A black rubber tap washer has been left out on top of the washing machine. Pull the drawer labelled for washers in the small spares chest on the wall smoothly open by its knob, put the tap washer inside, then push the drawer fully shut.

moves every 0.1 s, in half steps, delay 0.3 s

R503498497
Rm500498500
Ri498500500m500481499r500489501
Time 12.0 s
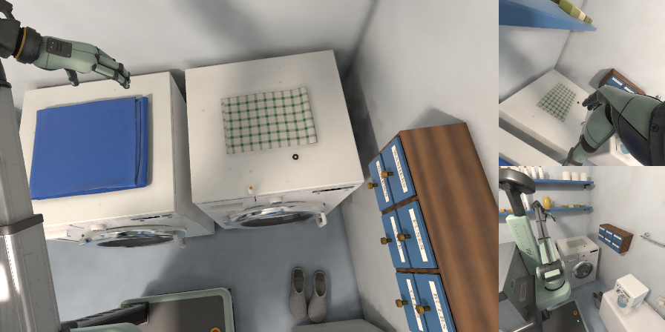C571 R404644351500600500599500511096t515488623i521606624m504606625r487607622e380603321

Ri496500500m500456485r500458494
Ri495500500m502445462r502437467
Rm502460457r503450448
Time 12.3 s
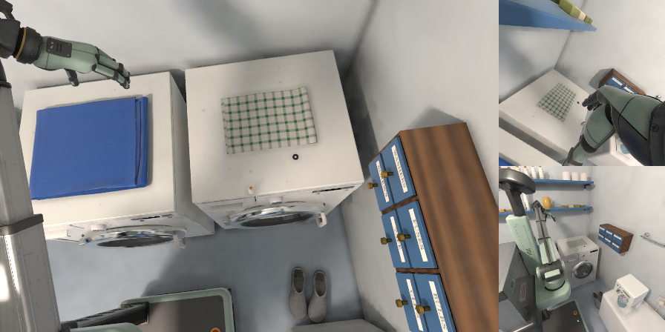C571 R404644351500600500599500511096t515488623i521606624m504600625r487604622e380603321

Ri498500500m502483470r502479458
Rr501497480
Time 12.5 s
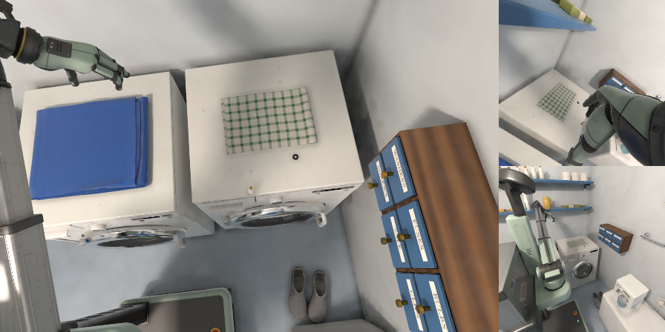C571 R404644351500600500599500511086t515488623i518605624m504571617r487576620e380603321

Rm500499494r500499493
Ri499500500m500500495r500500495
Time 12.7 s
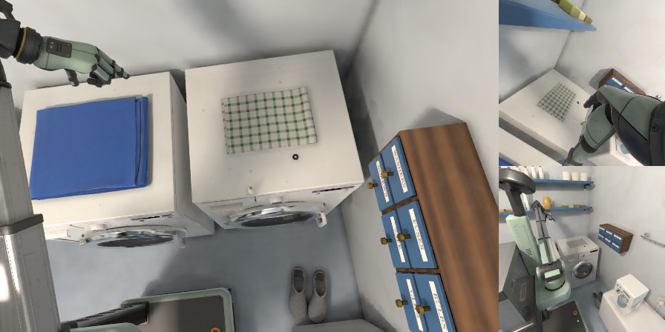C571 R404644351500600500599500511072t515488623i516604624m506544582r490540575e380603321

R517500494498496501500t500503501i500496501
R539506489494490500500t500507502i500493502
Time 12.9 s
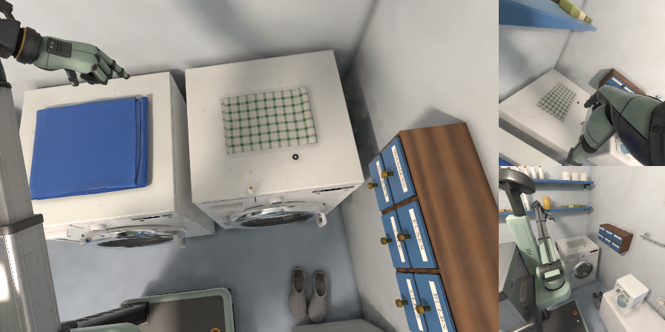C571 R404644351500600500599500511072t515488623i515605624m506543578r490539570e380603321

R573514480489480499500t500510501i500491501
R604522470484472497500t500511500i500490500
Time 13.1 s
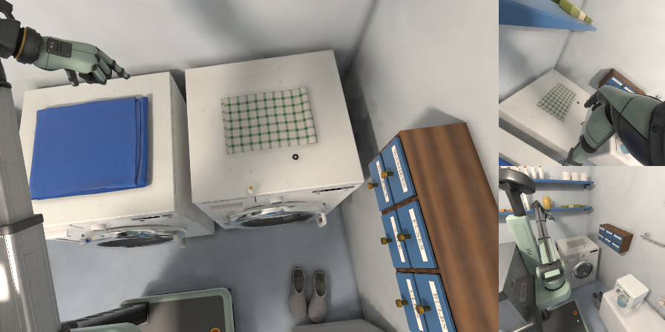C571 R404644351500600500599500511072t515488623i515605624m506543575r490540567e380603321

R626526461480464496500t500510499i500490496
R639528454477462493500t500509495i500490491
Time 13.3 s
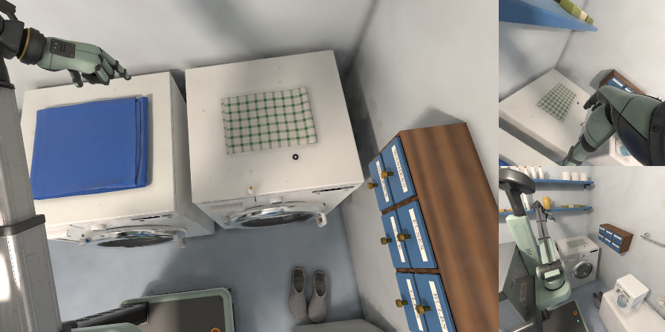C571 R407645350500600498599500514065t515492624i515600625m506543574r490540566e381603321

R644528451477460493500t500510488i500491487
R643528449478460490500t501510484i501491486
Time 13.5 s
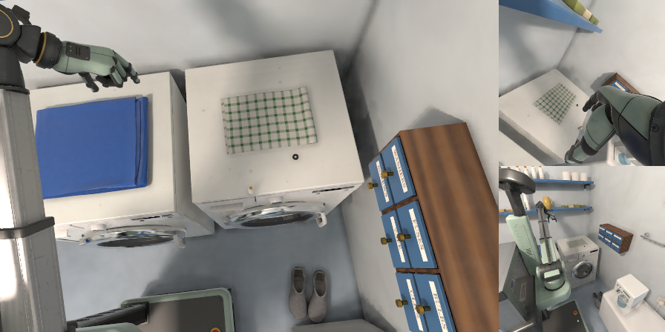C571 R417647347502600493597500524050t515502624i515590624m506543574r490540566e391606318

R643526447478460490500t500508487i501491491
R643526447479460488500t500508493i501491496
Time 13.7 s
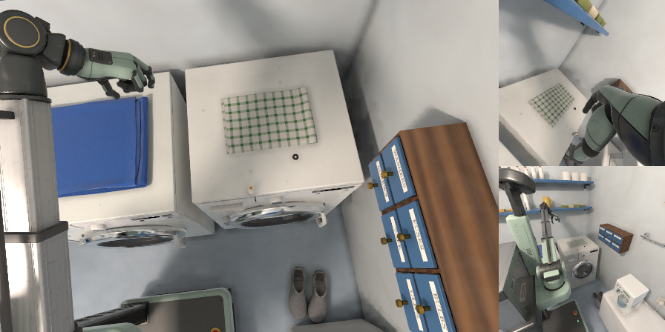C571 R428649344505599486594500534040t516509619i515583616m506543574r490540566e401608314

R643526447479460486500t500504497i500497499
R643526447480460485500t500504499i500497500
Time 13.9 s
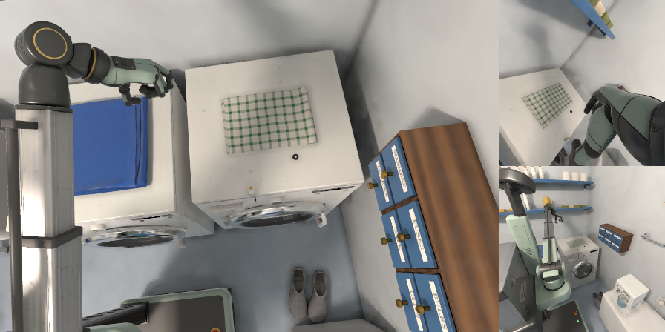C571 R436651341508598483591500542033t516514611i516578609m506543574r490540566e405609313

R642526445480460485500t500504500
R640526446482460485500t500499500i500499500
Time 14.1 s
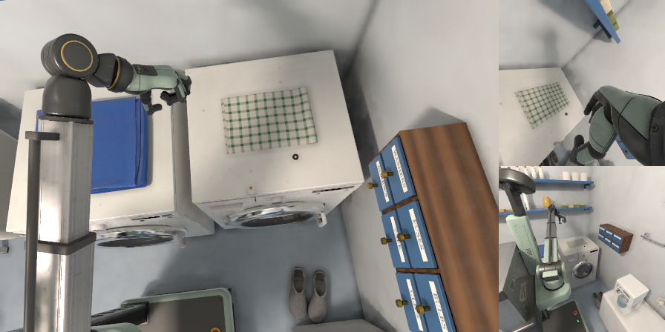C571 R447653337513597478586501551025t516518607i517573608m506543574r490540566e414612309

R640528446484460482500t501505499i501494498m500500498r500501498
R641528447483460480500t500499500i500499500m500501500r500501500
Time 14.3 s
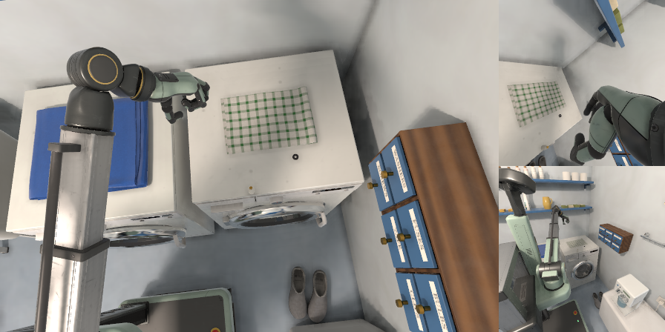C571 R461656332520594474578500562022t516521606i517572608m506543574r490540566e427616302

R643528447485462480500t500500501m500500501
R643528447485462480500t500500501i499503501r500500501
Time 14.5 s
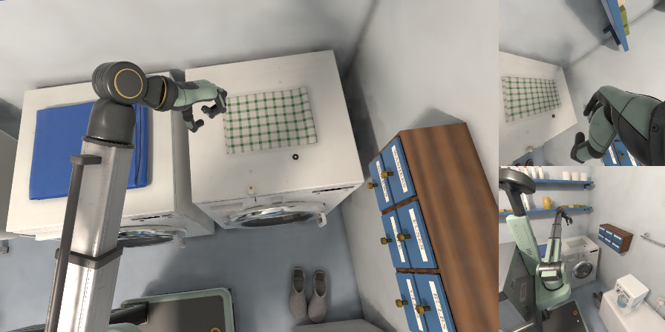C571 R472658328527592472571501570021t516521606i517570607m506543574r490540566e435618298

R643528447487462479500
R641530447487462479500i500501500
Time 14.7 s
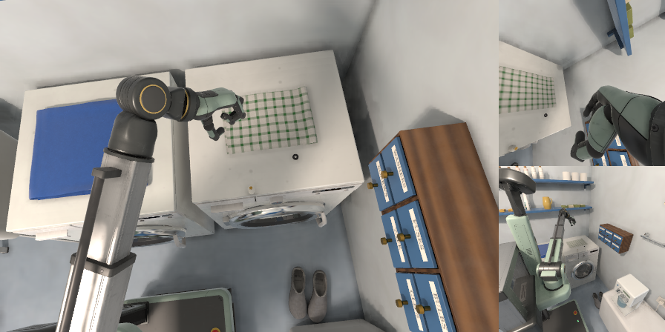C571 R483660324535589471563500577021t516521606i517570607m506544574r490541566e443622293

R641532447488462477500
R641532449490462476500
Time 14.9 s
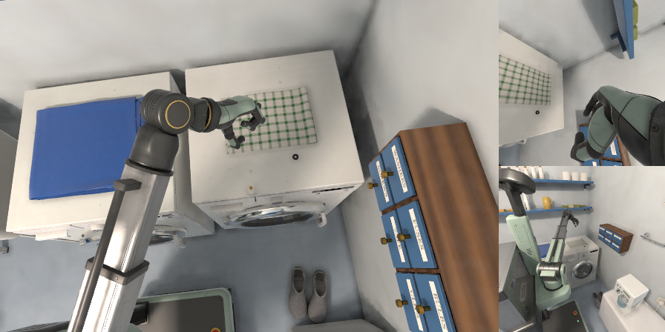C571 R494662320542586471555500583020t516522607i517571608m506543575r490541566e451625288

R641534449492462475500
R642534451492460475500
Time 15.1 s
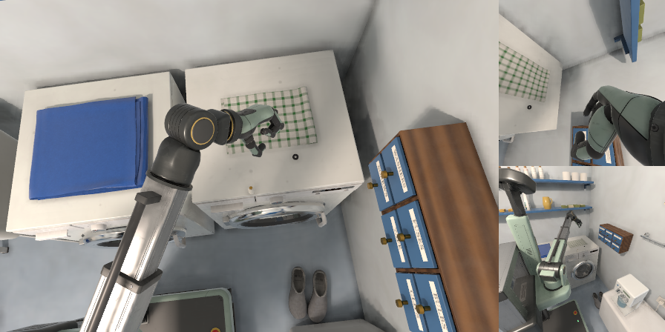C571 R503664318548583473549501587020t516523607i517571608m506543575r490541566e455627286

R642534453494462475500
R642538453494462475500
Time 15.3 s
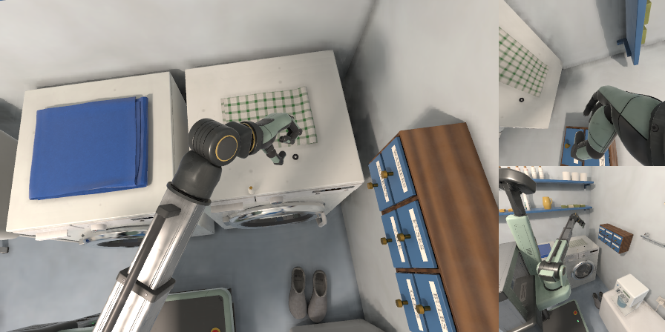C571 R517667313558578476537500593020t516523607i517571608m506543575r490541566e468632278

R644540457496462474500
R644542459496462474500
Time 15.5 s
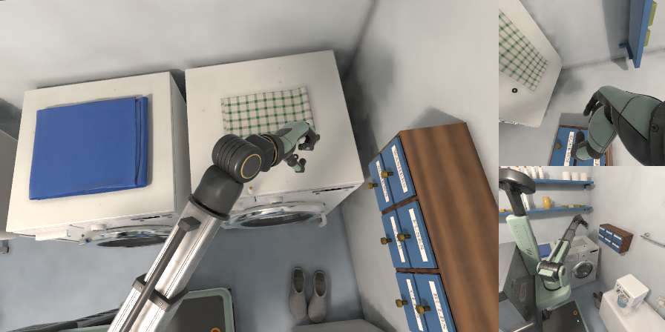C571 R525669311563575480530500595020t516523607i517571608m506543575r490541566e472634275

R642544464498462475500
R637546470500464475500
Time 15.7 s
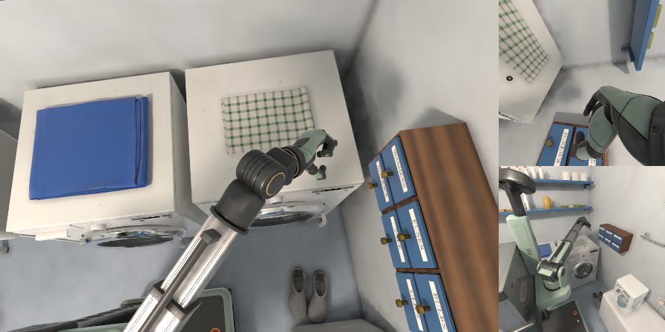C571 R539673307571569487518500598020t516523607i517571608m506543575r490541566e485641267

R618544476501470479500
R596540483502476480500
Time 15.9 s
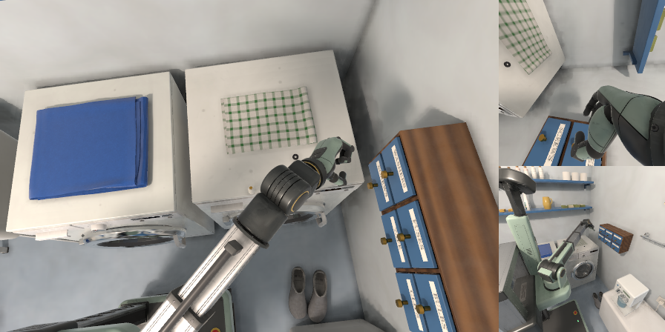C571 R547675306575565492510501600020t516523607i517571608m506543575r490541566e490643265

R570530490502482487500
R551524496501486489500
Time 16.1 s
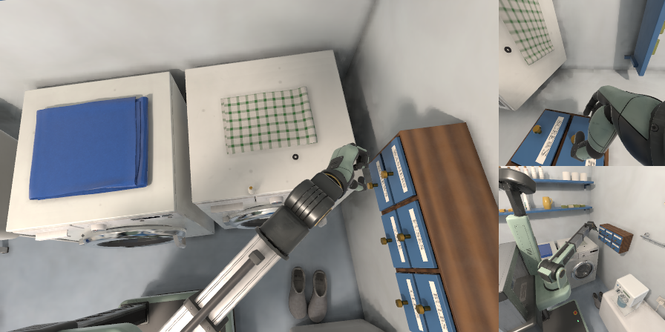C571 R560680304581559501498500600020t516523607i517571608m506543575r490541566e504650258

R535514497500490494500
hold
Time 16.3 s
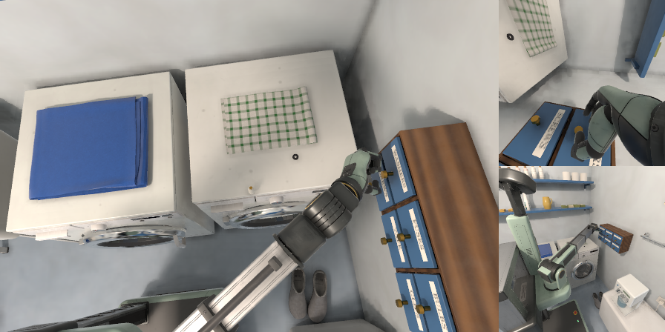C571 R566682303583556506493500600020t516523607i517571608m506543575r490541566e510654256

R509504497
hold
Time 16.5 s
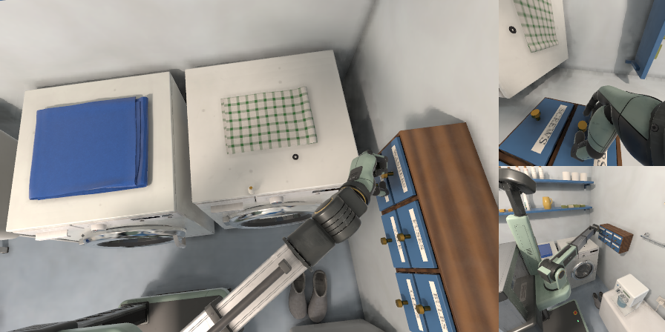C571 R570684303584554509490500599020t516523607i517571608m506543575r490541566e513656255

hold
hold
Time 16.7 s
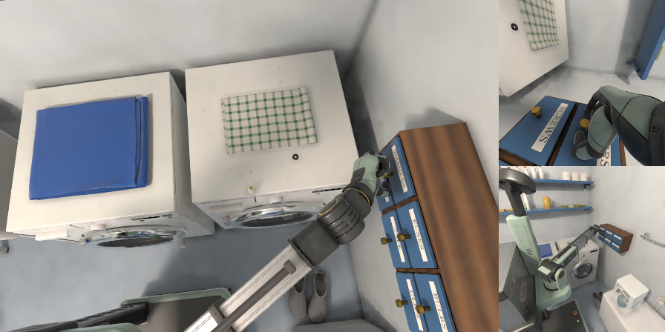C571 R571684303584553509489500599020t516523607i517571608m506543575r490541566e514657255

hold
hold
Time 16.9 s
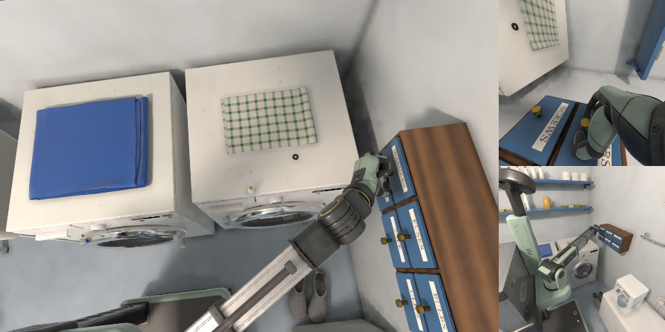C571 R571685303584553510488500599020t516523607i517571608m506543575r490541566e514657255

R501496497
hold
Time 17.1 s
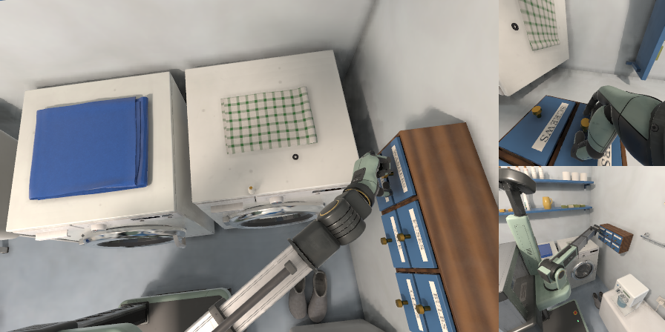C571 R571685303584553510488500599020t516523607i517571608m506543575r490541566e514657255

hold
hold
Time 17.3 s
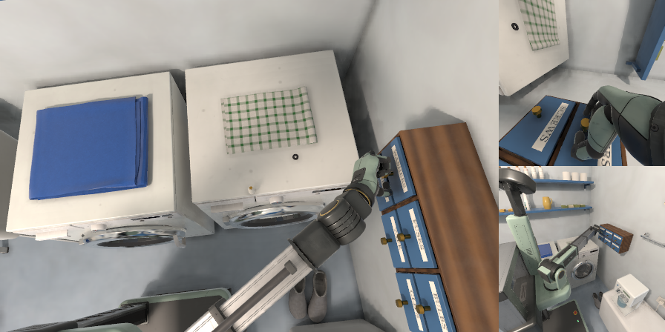C571 R571685303584553510488500599020t516523607i517571608m506543575r490541566e514657255

hold
R503494497
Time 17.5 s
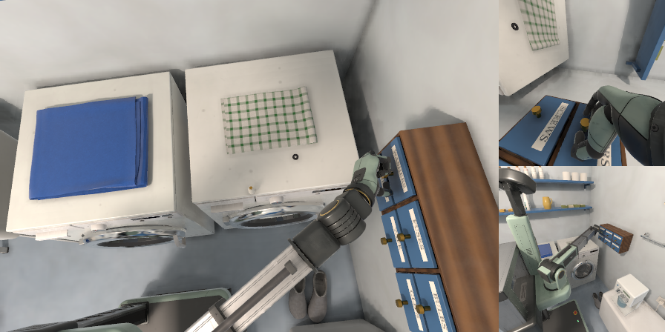C571 R571684303584553510488500599020t516523607i517571608m506543575r490541566e514657255

R504490499
hold
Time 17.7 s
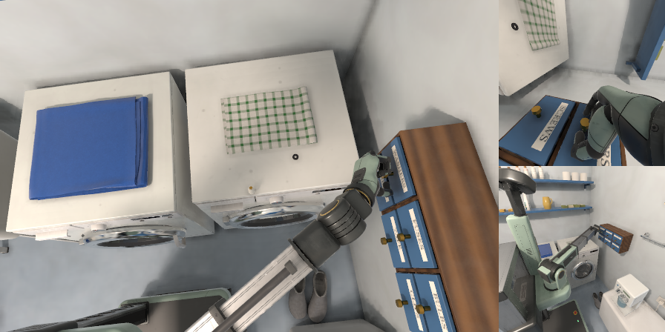C571 R571684303584553510488500599020t516523607i517571608m506543575r490541566e514657255

hold
R501496497
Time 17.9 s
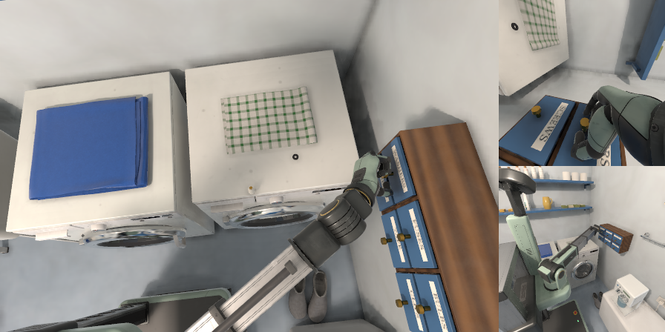C571 R571684303584553510488500599020t516523607i517571608m506543575r490541566e514657255

hold
hold
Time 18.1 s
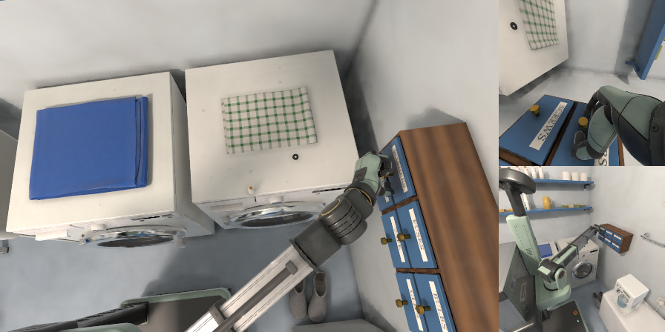C571 R571683303584553510488500599020t516523607i517571608m506543575r490541566e515656255

hold
Rt500502499i500498500
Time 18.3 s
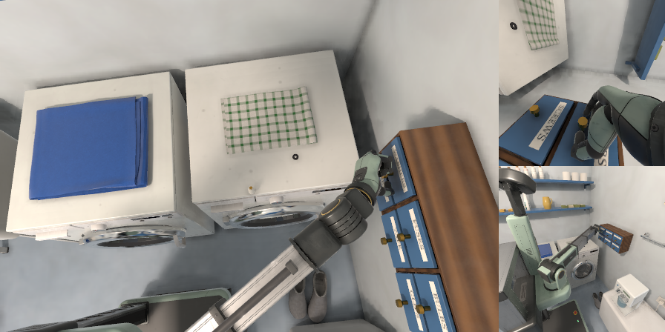C571 R571683303584553510488500599020t516523607i517571608m506543575r490541566e515656255

Rt501505499i501495500
Rt501508500i501492500
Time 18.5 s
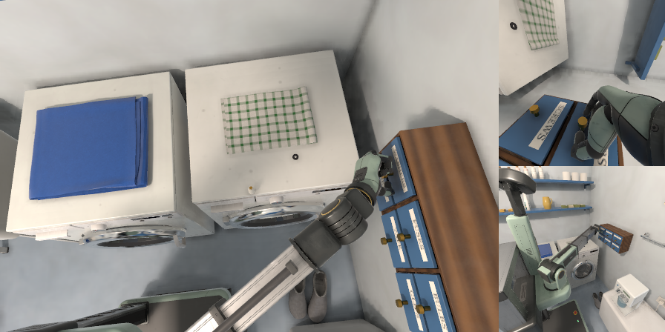C571 R571683303584553510488500599020t516523607i517571608m506543575r490541566e515656255

Rt501510500i501490500
Rt500508500i500495500
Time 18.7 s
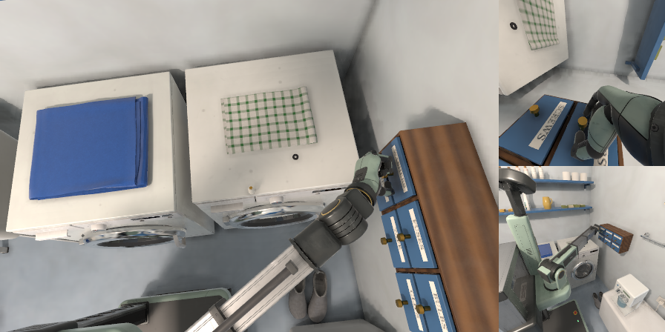C571 R571683303584553510488500599017t517525606i517569608m506543575r490541566e515656255

Rt500505500
Rt500497499i501496498m500500499r500500499
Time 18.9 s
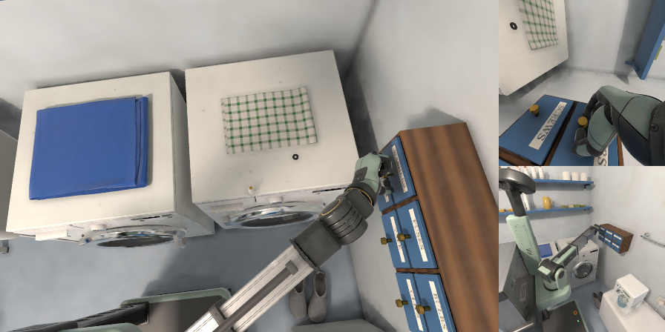C571 R571683303584553510488500599011t517529606i518565608m506543575r490541566e515656255

Rt501501497i502492496m500500497r500500497
Rt500505495i502488493
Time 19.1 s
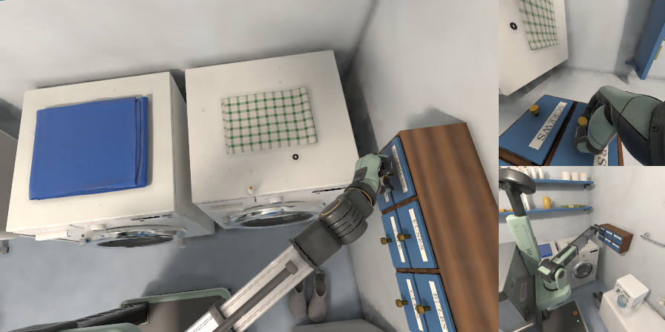C571 R571683303584553510488500599006t517533607i518563608m506543574r490541566e515656255

R494498496i502490495m500500497r500500497
R483498493t501509496i502488495m500500497r500500497
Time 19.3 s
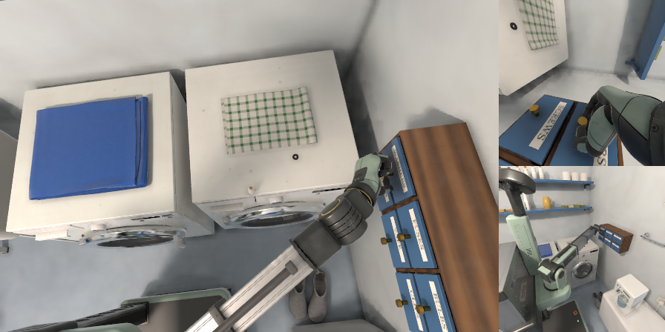C571 R571683303584553510488500599007t517531607i518562608m506543574r490541566e515656255

R466498492m500500497
R453498490m500500497r500500497
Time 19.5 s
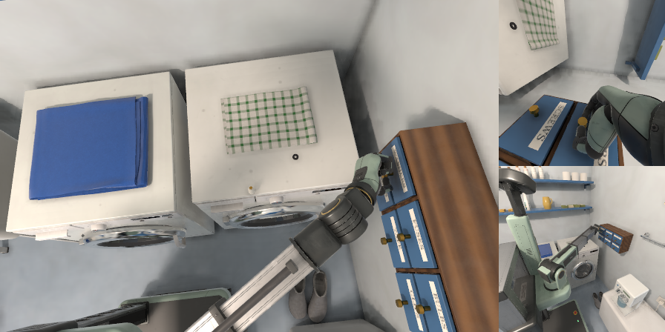C571 R571683303584553509489500599005t518532605i518561607m506543571r490541563e515656255

R440498490m500500497
R433498488m500500497r500501497
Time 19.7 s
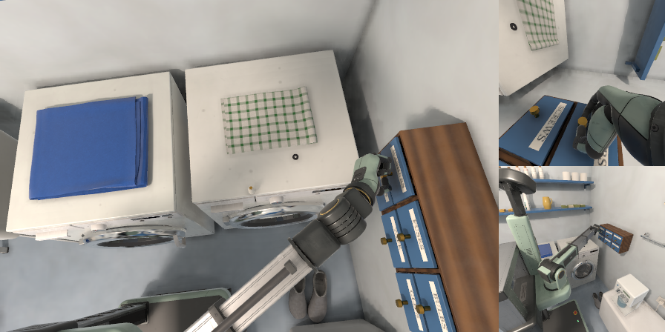C571 R570683303584553510489500599005t518532606i518560607m506543569r490541561e513656255

R427498488
R425500489m500500497r500501498
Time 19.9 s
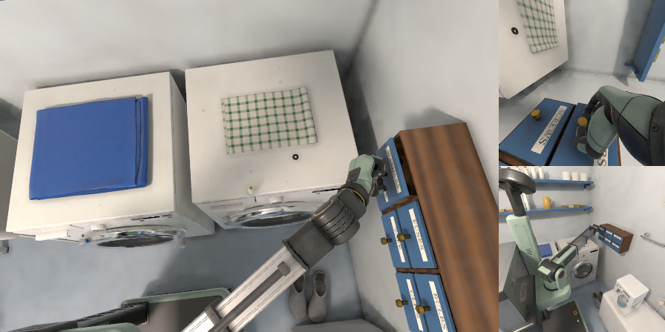C571 R567683303584553510489500599005t518532606i518560608m506543568r490541560e511656254

R429500488
R436498490m500501498r500501498
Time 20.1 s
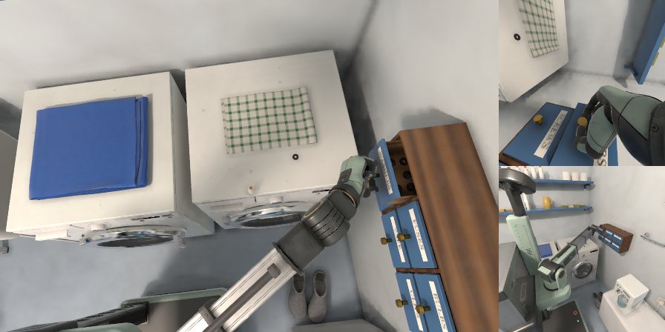C571 R562683302584553510489500599005t518532606i518560608m506543566r490541558e507656254

R446498490
R461498492
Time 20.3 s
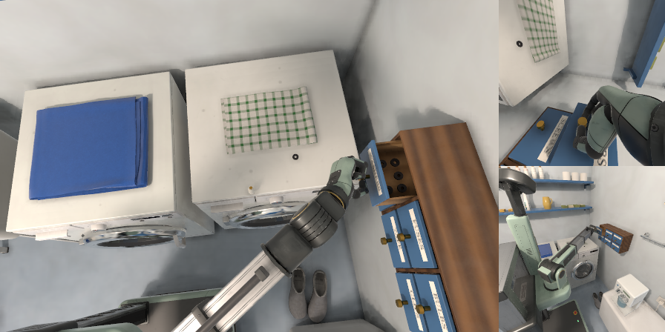C571 R554683301584553510489500599005t518533606i518560608m506543564r490542557e499656252

R477498493
hold
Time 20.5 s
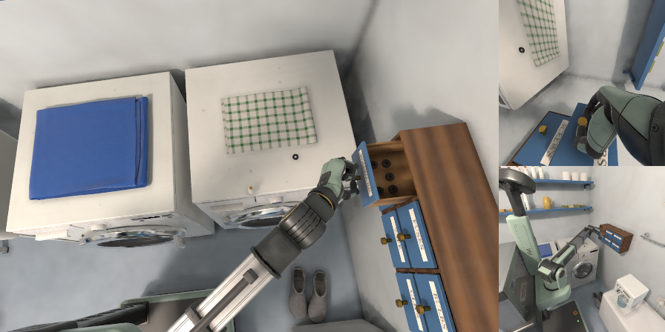C571 R551683301584553510489500599005t518533606i518560608m506544563r490543556e496656252

hold
R499498496
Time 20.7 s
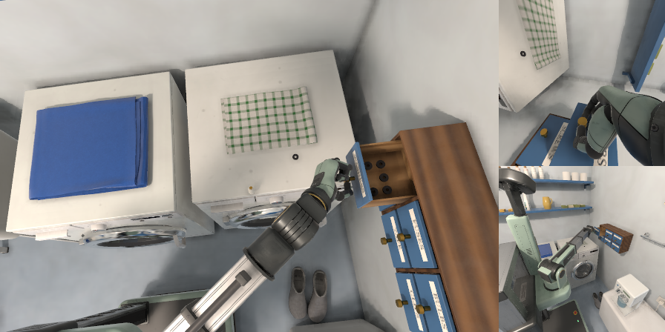C571 R548683300584553509489500599005t518533606i518561608m506544563r490543555e493656251

hold
hold
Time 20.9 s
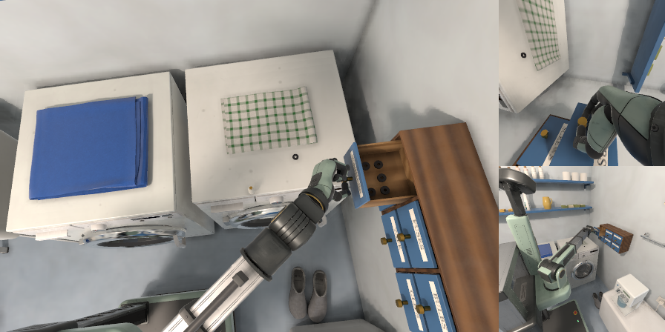C571 R547683300584553510489500599005t518533606i518561608m506544563r490543555e492656251

R501498496501500502500t500504498i501493497
R501498496501500504500t500500499i500499500
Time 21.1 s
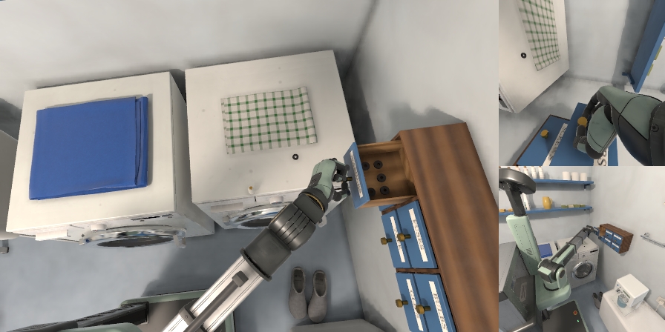C571 R547683300584553510489500599005t518533606i518561608m506544563r490543555e491656251

R501498497501500508500t500499500i500501500
R503498497499500511500t500499500
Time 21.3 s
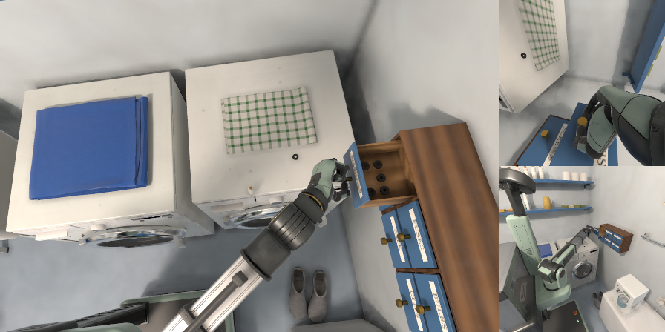C571 R547683300584553510489500599005t518533606i518561608m506544563r490543555e491656251

R503498497498500513500t500499500i500500499
R499500498499500515500t500498500
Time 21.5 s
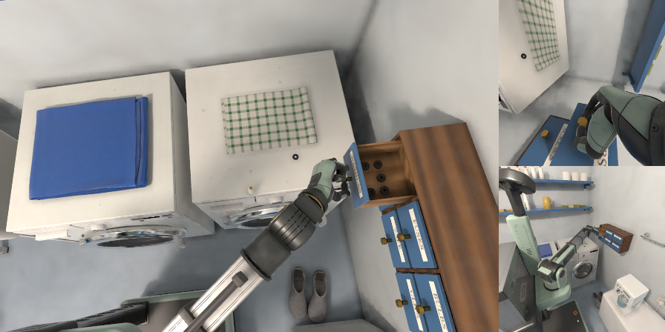C571 R546683300583555510489500599007t517532606i518562608m506544563r490543555e492656251

R479502499498504520500t500494501i500504499m500500501r500500501
R452510501497508524500t499491502i499509500m500499505r500498505
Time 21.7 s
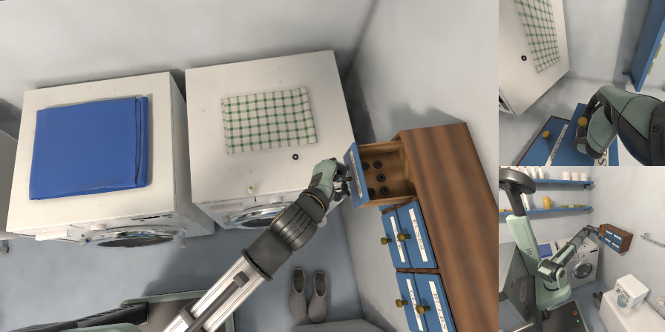C571 R546683300582557509489500599007t517531606i518563608m506544563r490543555e492655251

R427532516498514532500t499494500i499509500m500498507r500497506
R414558534498520539500i499504500m500499507r500498507
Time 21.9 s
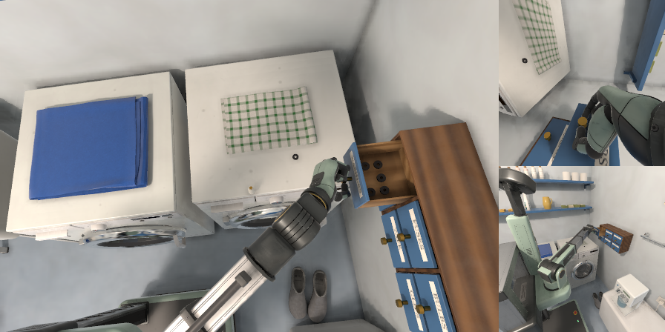C571 R546684300579561509489500599011t517529606i518564608m506544563r490543556e493654251

R424584557500522544500m500501506r500500505
R438602575500524546500m500501504r500500504
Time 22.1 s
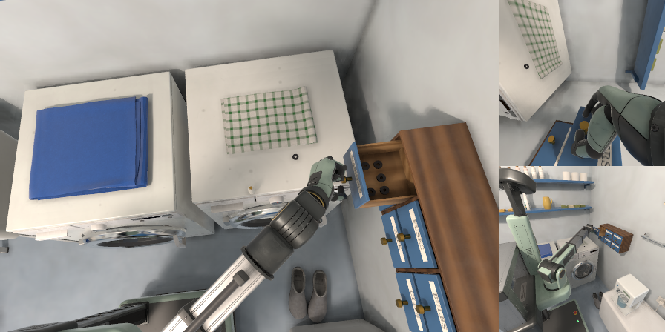C571 R542684300576565507491500600018t517524607i517569608m506543566r490541559e492653252

R459612585501524548500
R476616592502524550500m500500501
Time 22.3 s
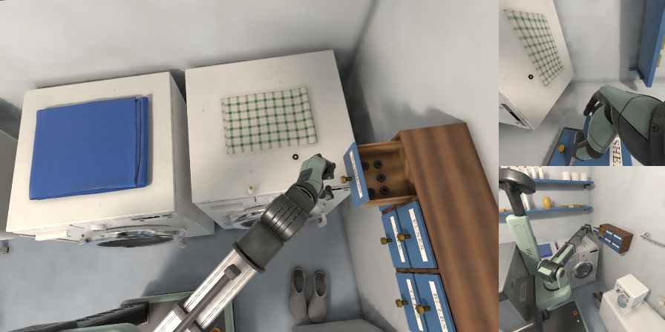C571 R535689303569572503496500600020t517523606i517572608m506543571r490540563e488653254

R487618595504524551500
R494620597506524551500
